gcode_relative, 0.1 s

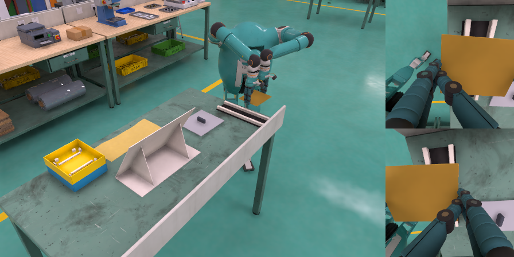R 543 -110 152, -1 1 -100, 67 -74 -1, 0, tips 0 23 143, 12 23 158, -12 23 157. L 461 -17 148, 1 0 -100, 67 -74 1, 0, tips 0 -24 142, 12 -23 157, -12 -24 157. Base. Camera 2112 -597 1052, -82 8 -57, 9 100 0

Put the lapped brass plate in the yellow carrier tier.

T1 G91 G1 X-20.4 Y2.1 Z-0.6
T1 M100 (index) 0.0 1.0 1.0
T2 G91 G1 X-19.0 Y1.9 Z-0.2
